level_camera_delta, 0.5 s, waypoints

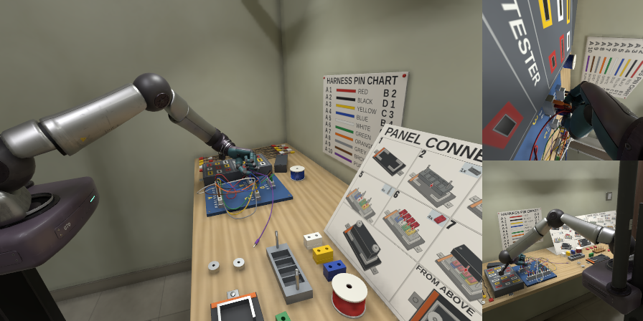R -5 356 761, 14 62 -77, 98 0 18, 0, tips 11 47 104, 20 47 106, 7 45 63, -10 44 56, -22 42 51. Base. Camera 405, -4 35 94, 99 12 0

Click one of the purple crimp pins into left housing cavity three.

R498496503500499501503t503486503i498513501m499498512r500496508l501497507 B500500500
